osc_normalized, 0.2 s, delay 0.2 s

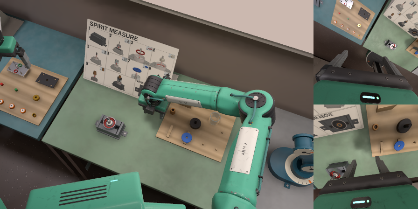R 591 -58 130, 0 0 -100, -33 -94 0, 60. L 604 420 433, 1 -1 -100, 0 -100 1, 110. Base. Camera 30 -101 1326, 45 2 -89, 6 -100 0

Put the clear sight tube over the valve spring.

[0.036, -0.279, -0.037, 0.000, 0.000, 0.000, -0.09, 0.000, 0.000, 0.000, 0.000, 0.000, 0.000, -1.00, 0.000, 0.000, 0.000]
